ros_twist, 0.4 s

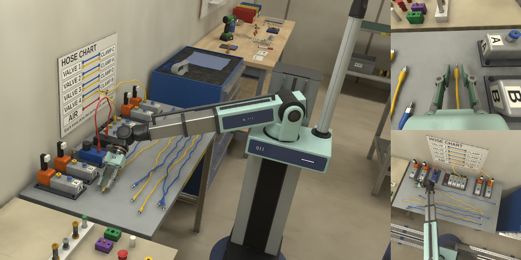R 507 -614 30, 82 3 -58, 3 -100 0, 25. Base. Camera 1712 33 1020, -86 -22 -46, -30 94 12

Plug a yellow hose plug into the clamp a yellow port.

twist: {linear: {x: 0.002, y: -0.001, z: -0.012}, angular: {x: 0.00, y: 0.00, z: 0.00}}
gripper: {position: 0.025}
cmd_vel: {linear: {x: 0.000, y: 0.000}, angular: {z: 0.000}}
